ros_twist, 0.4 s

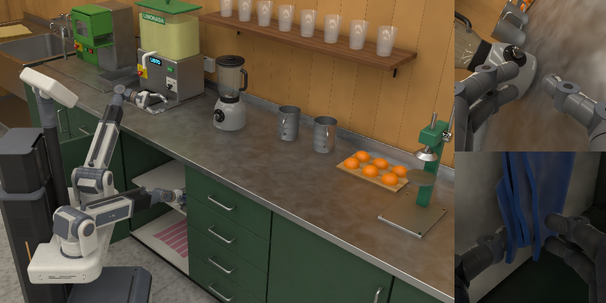R 479 398 544, 53 64 -56, 35 43 83, 26, tips 0 -22 145, 12 21 146, -12 21 146. L 364 528 1032, 94 -30 -18, -30 -45 -84, 20, tips 0 19 146, 12 -18 146, -12 -18 146. Camera 628 -1809 2073, 2 87 -49, 100 -2 1

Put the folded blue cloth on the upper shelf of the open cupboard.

right_twist: {linear: {x: -0.036, y: -0.041, z: 0.000}, angular: {x: -0.07, y: 0.06, z: 0.00}}
right_gripper: {position: 0.022}
right_thumb: {thumb_x: 0.000, thumb_y: 0.004, thumb_z: 0.000}
right_index: {index_x: 0.000, index_y: -0.002, index_z: 0.000}
right_middle: {middle_x: 0.000, middle_y: 0.000, middle_z: 0.000}
left_twist: {linear: {x: 0.000, y: 0.000, z: 0.000}, angular: {x: 0.00, y: 0.00, z: 0.00}}
left_gripper: {position: 0.020}
left_thumb: {thumb_x: 0.000, thumb_y: 0.000, thumb_z: 0.000}
left_index: {index_x: 0.000, index_y: 0.000, index_z: 0.000}
left_middle: {middle_x: 0.000, middle_y: 0.000, middle_z: 0.000}
